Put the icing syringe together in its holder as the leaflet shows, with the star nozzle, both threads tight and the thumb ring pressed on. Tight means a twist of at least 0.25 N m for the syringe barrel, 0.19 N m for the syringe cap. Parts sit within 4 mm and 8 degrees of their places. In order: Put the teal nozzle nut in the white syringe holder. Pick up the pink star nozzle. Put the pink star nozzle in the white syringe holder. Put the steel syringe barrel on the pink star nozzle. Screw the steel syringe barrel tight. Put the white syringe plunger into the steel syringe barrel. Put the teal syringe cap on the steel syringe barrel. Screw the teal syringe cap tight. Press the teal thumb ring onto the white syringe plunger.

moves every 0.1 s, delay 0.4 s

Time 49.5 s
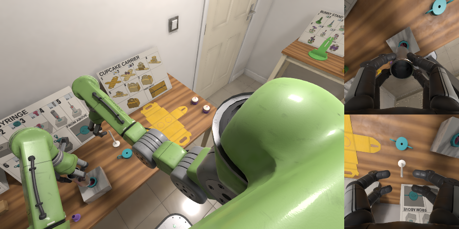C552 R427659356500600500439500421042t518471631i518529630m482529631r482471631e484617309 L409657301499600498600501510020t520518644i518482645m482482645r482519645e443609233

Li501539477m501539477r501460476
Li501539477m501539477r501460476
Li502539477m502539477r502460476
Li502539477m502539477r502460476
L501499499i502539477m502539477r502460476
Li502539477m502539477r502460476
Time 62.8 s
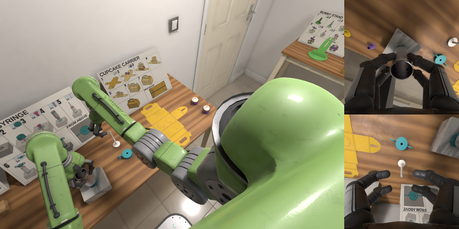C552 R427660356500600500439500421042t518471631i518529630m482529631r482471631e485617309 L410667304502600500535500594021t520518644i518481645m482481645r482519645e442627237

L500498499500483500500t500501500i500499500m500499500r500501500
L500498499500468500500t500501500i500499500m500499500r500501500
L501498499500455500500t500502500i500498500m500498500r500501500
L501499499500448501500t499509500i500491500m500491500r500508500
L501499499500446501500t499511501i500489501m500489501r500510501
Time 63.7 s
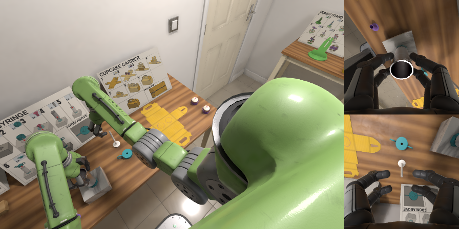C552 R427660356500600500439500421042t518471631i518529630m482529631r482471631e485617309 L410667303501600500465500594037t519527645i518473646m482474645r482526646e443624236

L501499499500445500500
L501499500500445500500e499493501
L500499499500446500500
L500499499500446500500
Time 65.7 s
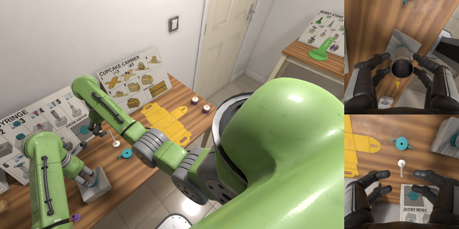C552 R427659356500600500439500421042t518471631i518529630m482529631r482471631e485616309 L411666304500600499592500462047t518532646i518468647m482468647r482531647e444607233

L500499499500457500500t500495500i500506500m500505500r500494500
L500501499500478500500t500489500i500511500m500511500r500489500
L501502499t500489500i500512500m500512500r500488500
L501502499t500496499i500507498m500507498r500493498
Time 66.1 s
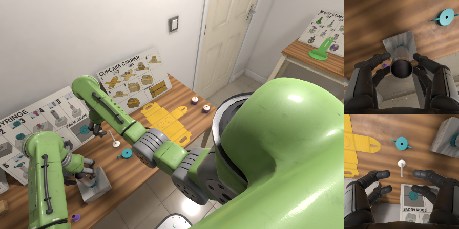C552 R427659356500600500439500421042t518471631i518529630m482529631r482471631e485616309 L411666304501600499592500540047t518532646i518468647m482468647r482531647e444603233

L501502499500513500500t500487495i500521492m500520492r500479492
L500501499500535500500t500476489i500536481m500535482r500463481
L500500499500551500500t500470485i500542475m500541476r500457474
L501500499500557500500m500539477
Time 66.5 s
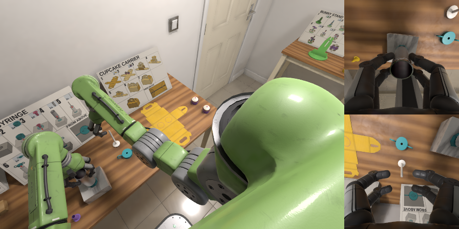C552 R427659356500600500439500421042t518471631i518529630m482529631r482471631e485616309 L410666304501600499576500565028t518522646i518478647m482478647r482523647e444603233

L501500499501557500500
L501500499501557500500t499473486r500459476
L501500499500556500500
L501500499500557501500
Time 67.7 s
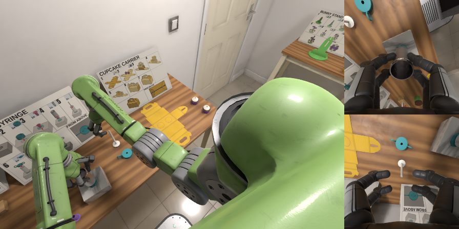C552 R427659356500600500439500421042t518471631i518529630m482529631r482471631e485616309 L411667304498600500510500401022t520518645i518481645m482482645r482519645e444612234

L500499498500557500500
L501499499500557500500
L501499499500557501500
L501499499500557501500
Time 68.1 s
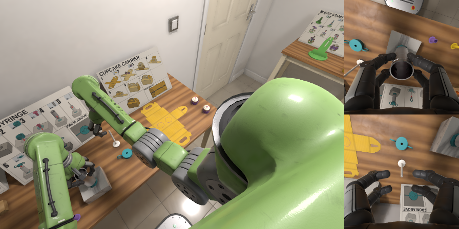C552 R427659356500600500439500421042t518471631i518529630m482529631r482471631e485616309 L411667303499600501442500419022t520518645i518481645m482482645r482519645e444615234

L500499498500557500500t498474486i501540476m501538478r501460476
L500500499500557500500
L500499499500557500500
L501499499500557501500t498473486i501541476m501538478r501460476
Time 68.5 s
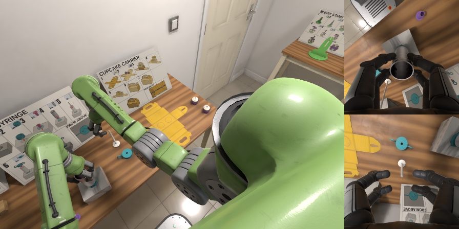C552 R427659356500600500439500421042t518471631i518529630m482529631r482471631e485616309 L411667303500600502400500498022t520518645i518481645m482482645r482519645e443619235

L500499500500557501500i501541475m501538477r501459475
L501499499500557500500i501541475m501538477r501460475
L501499499500557500500i501541476m501539478r501460476
L501500499500557500500i501541475m501538477r501460475
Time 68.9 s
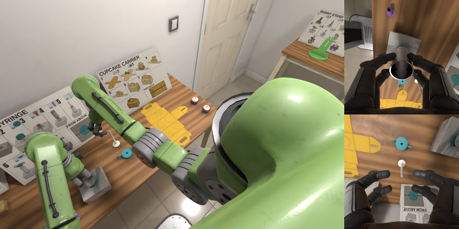C552 R427659356500600500439500421042t518471631i518529630m482529631r482471631e485616309 L411667303501600501430500571022t519518645i518481645m482482645r482519645e443622235

L501500499500545500500i501541475m501539477r501460475
L501500499501523500500i501541475m501539477r501460475
Li501541476m502538478r501459476
Li502541476m502539478r502460476
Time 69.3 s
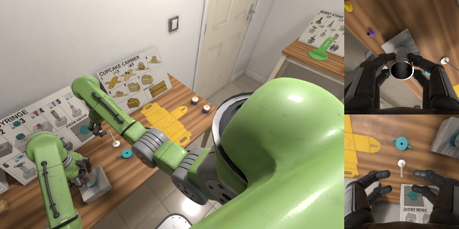C552 R427659356500600500439500421042t518471631i518529630m482529631r482471631e485616309 L411667303502600500505500600022t519518645i518481645m482482645r482519645e443625236

L501499499500500500500i502541475m502538477r502460475
Li502541475m502539477r502460475
Li502541475m502538477r502459475
Lt499486494i501523490m501521491r501477490
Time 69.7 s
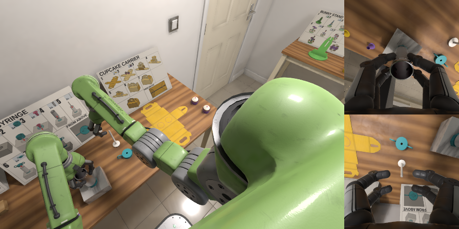C552 R427659356500600500439500421042t518471631i518529630m482529631r482471631e485616309 L411667303501600500534500594022t519518645i518481645m482482645r482519645e442627237

Lt500501500i500501500m500501500r500499500
L501498500500493500500i500499500m500499500r500501500
L501498500500482500500t500501500i500499500m500499500r500501500
L501498500500469500500t500501500i500499500m500499500r500501500
L501497499500456500500t500502500i500498500m500498500r500501500
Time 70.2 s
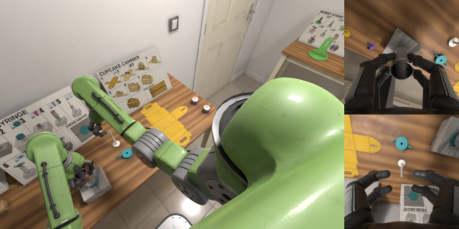C552 R427659356500600500439500421042t518471631i518529630m482529631r482471631e485616309 L411667303501600499535500594023t519519645i518480645m482481645r482519645e443627237

L501497499500447500500t499509500i500491500m500491500r500509500e500493498
L500498499500444500500t499511501i500489500m500489501r500511500
L500500498500445500500t499507501i500492500m500492501r500508500
L500500499500445500500i500497501m500497501r500503501
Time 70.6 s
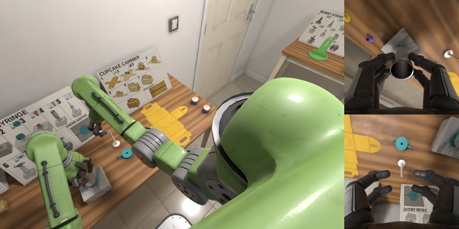C552 R427659356500600500439500421042t518471631i518529630m482529631r482471631e485616309 L411667303502600500503500600028t520522645i518478646m482478645r482522646e443626237

L501499499500444500500
L501499499500444500500i500501500
L501499499500444500500i500501500r500499500e500493499
L501499499500445500500
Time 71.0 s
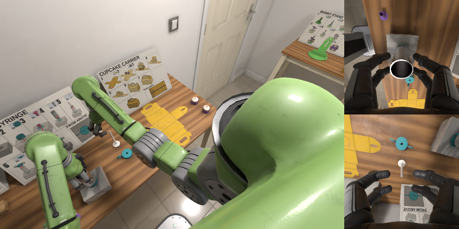C552 R427659356500600500439500421042t518471631i518529630m482529631r482471631e485616309 L411667303501600501438500579047t519531646i518468646m482469646r482531646e443622236

L501499499500445500500
L501500498500444500500
L501499499500444500500
L501499499500445500500
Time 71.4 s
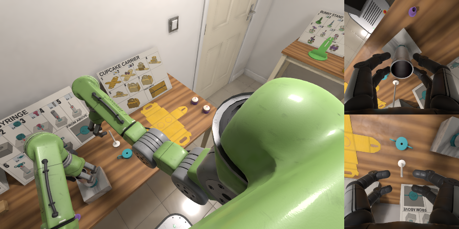C552 R427659356500600500439500421042t518471631i518529630m482529631r482471631e485616309 L411667303500600502400500499047t518532646i518468647m482469647r482532647e443619235

L501499500500445500500e499492501
L501499499500445500500
L500499499500444500500
L500499499500444500500
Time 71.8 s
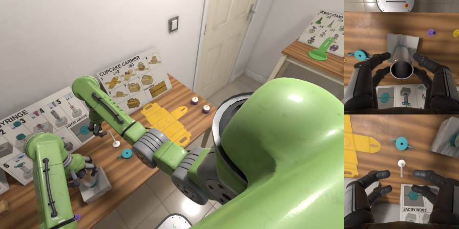C552 R427659356500600500439500421042t518471631i518529630m482529631r482471631e485616309 L411667303499600501431500427047t518532646i518468647m482469647r482532647e444615234

Re499499501 L500499499500444500500e499499501
L501499499500445500500
Re499498501 L501499499500444500500e499503501
L500499499500444500500
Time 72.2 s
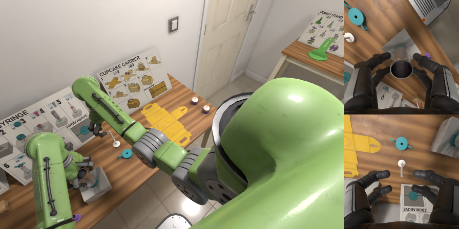C552 R427660356500600500439500421042t518471631i518529630m482529631r482471631e485616309 L411667304499600500505500400047t518532646i518468647m482469647r482532647e444611234

Re499498501 L500499499500444501500e499502501
L501499499500444501500
L501500500501456500500t500495501i500506500m500506500r500494500
L501501499501478500500t500490501i500511500m500511500r500488500
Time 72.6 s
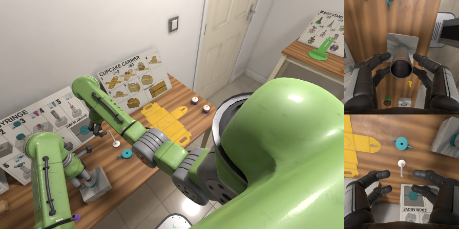C552 R427659356500600500439500421042t518471631i518529630m482529631r482471631e485615309 L411667304499600499568500427047t518532646i518468647m482469647r482532647e444610234

L501502499500494500500t500488500i500512500m500512500r500488500
L501502499t500496499i500505499m500505499r500495499
Lt500498499i500504499m500505499r500496499
L500501499
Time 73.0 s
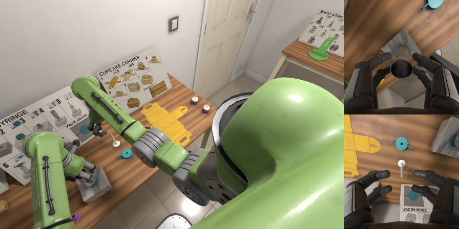C552 R427659356500600500439500421042t518471631i518529630m482529631r482471631e485615309 L411666304500600499600500497041t518529647i518471647m482472647r482528647e444609234

Lm500504499r500496499
hold
L501500499500512500500
L501500499500533500500
L501500499500548500500
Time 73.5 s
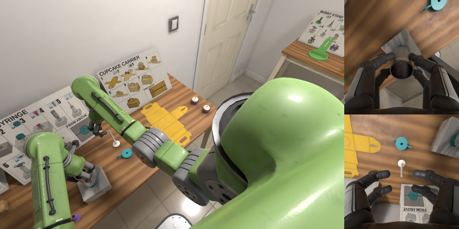C552 R427659356500600500439500421042t518471631i518529630m482529631r482471631e485615309 L410667304500600498600500498027t518522646i518479646m482479647r482522647e444609234

L501500499500553500500
L501500499500554500500
L501500499500554500500
L501500499500554500500
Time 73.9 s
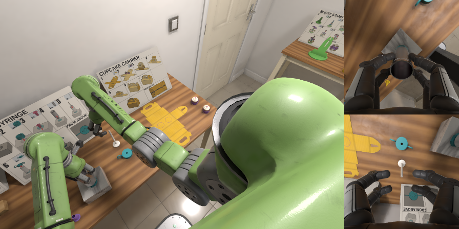C552 R427659356500600500439500421042t518471631i518529630m482529631r482471631e485615309 L411667304499600498595500469027t518522646i518479646m482479646r482522647e444610234

L501500499500553500500
L501500500500554500500
L501500500500554500500
L501500500500554500500
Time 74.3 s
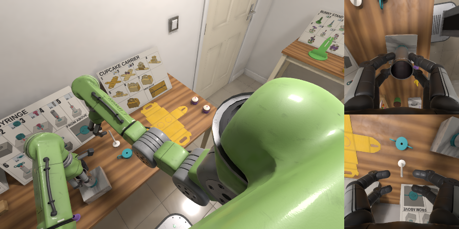C552 R427659356500600500439500421042t518471631i518529630m482529631r482471631e485615309 L411667304499600499554500416027t519522646i518479646m482479646r482522647e444613234

L501500500500554500500
L500500499500554500500
L500500499500553500500
L501500499500553500500
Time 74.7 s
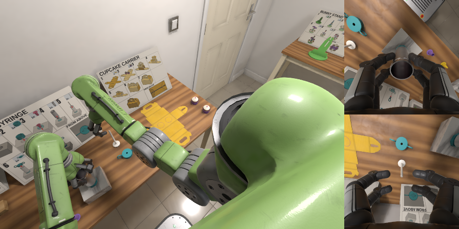C552 R427659356500600500439500421042t518471631i518529630m482529631r482471631e485615309 L411667304498600501471500404027t519522646i518479646m482479646r482522647e444616235

L501500499500553500500
L501500499500554500500
L500500499500554501500
L501500500500542500500
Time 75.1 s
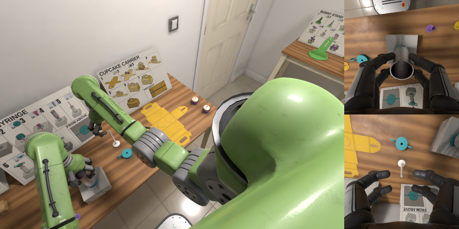C552 R427659356500600500439500421042t518471631i518529630m482529631r482471631e485615309 L411667303499600501412500452027t519522646i518479646m482479646r482522647e443619235

L501500500500521500500
L501500499500506500500
hold
hold
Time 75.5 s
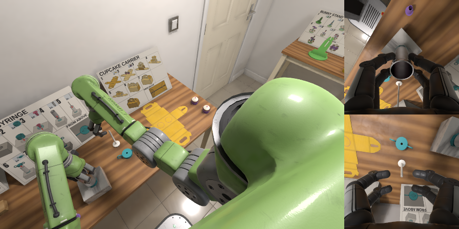C552 R427659356500600500439500421042t518471631i518529630m482529631r482471631e485615309 L411667303500600501402500518027t519522646i518479646m482479646r482522647e443622236

Lt500491497i500513496m500513496r500486495
Lt500480492i500528488m500527488r500471487
L500502499t500478491i500531485m500531485r500468484
L500503499500502500500t499481492i500528486m500528487r500471486
L500503499500513500500i500528486
L500502499500525500500t499480491i500531485m500530486r500469485
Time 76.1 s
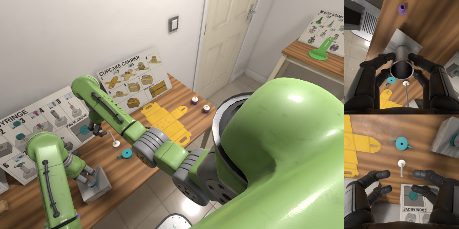C552 R427659356500600500439500421042t518471631i518529630m482529631r482471631e485615309 L411668303501600501407500536025t519520646i518480646m482480646r482520646e443623236

L500502500500532500500t499478489i500534482m500533483r500466482
L500502500500531500500t499477489i500535481m500534482r500465481
L501502499500520500500
hold
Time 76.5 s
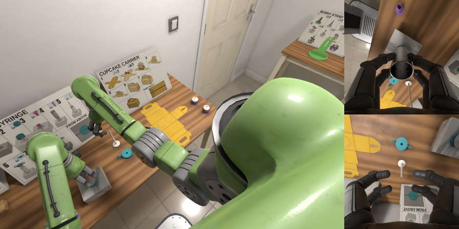C552 R426659356500600500439500421042t518471631i518529630m482529631r482471631e485615309 L410668304501600501412500547022t519519645i518481645m482481645r482519645e442623236

hold
hold
hold
L500502499500503500500
